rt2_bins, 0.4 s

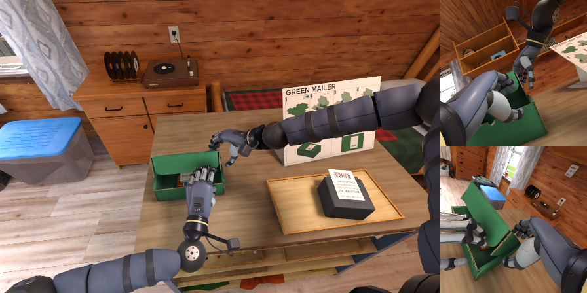R 564 -115 124, 8 33 -94, 83 50 25, 62, tips 15 9 124, 21 87 125, 3 85 125, -13 85 122, -28 87 109. L 486 -73 103, 79 -38 -48, -50 4 -86, 50, tips 15 -14 124, 21 -80 125, 4 -79 125, -13 -78 121, -27 -82 109. Base. Head -12 46. Camera 128 -18 632, 68 -15 -72, -22 -98 0

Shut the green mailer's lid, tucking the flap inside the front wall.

0 117 131 123 112 139 112 98 128 128 128 127 126 128 128 128 128 128 128 128 128 128 128 123 128 114 130 128 133 122 128 128 128 128 128 128 128 128 128 128 127 128 128 128 128 128 128 128 128 128
